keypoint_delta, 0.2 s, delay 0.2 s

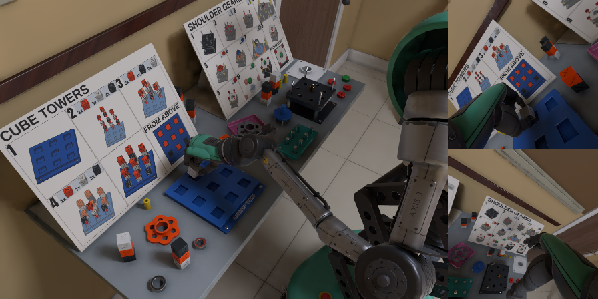R 245 341 864, 0 100 0, -58 0 81, 96, tips 15 -12 123, 21 106 124, 4 106 125, -13 107 122, -28 104 102. L -63 671 604, -35 94 4, 74 31 -60, 10, tips 15 -29 124, 15 -64 125, 6 -45 63, -10 -42 56, -22 -42 51. Camera 1519, 1 71 70, 100 -1 0

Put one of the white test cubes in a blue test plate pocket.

R500500500 L500507504495498500509505487t501486496i502513496m500500500r500500500l500500500
